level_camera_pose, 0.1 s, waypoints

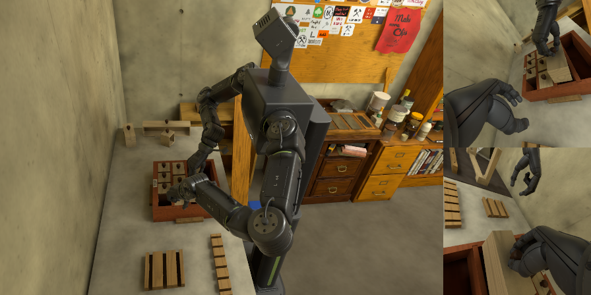R -25 888 938, 1 100 -4, -70 -2 -71, 7, tips 13 29 103, 19 49 105, 4 48 104, -9 36 47, -18 35 43. L -75 839 742, -1 100 0, 66 1 -75, 30, tips 12 -18 104, 20 -60 105, 5 -61 105, -9 -34 56, -18 -33 50. Base. Camera 1068, 5 61 79, 100 -9 0
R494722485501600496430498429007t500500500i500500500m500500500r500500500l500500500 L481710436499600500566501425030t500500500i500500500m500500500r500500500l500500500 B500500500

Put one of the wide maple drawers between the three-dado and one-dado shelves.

R494723485503600495434498425000t502516494i499491497m501495497r501499501 L481710435500600500567500426030
